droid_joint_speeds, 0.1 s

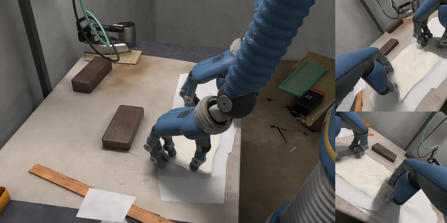R joints 131 0 36 122 -126 -45 137, 584 -22 826, 2 2 -100, 100 0 2, 44, tips 27 43 197, 37 110 199, 7 116 199, -22 109 194. L joints 138 1 -1 121 -40 24 19, 627 221 827, 0 -2 -100, -93 37 -1, 56, tips 27 -35 198, 37 -114 199, 7 -119 199, -22 -112 193. Torso joints 190. Camera 532 898 1497, 16 -79 -60, -98 -19 0

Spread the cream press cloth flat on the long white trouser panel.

[0.12, 0.02, 0.02, 0.03, 0.11, 0.05, -0.08, 0.70, 0.000, 0.000, 0.000, 0.000, 0.000, 0.000, 0.000, 0.000, 0.000, 0.000, 0.000, 0.000, 0.08, 0.03, 0.02, 0.02, -0.03, -0.07, 0.02, 0.63, 0.000, 0.000, 0.000, 0.000, 0.000, 0.000, 0.000, 0.000, 0.000, 0.000, 0.000, 0.000, 0.000]
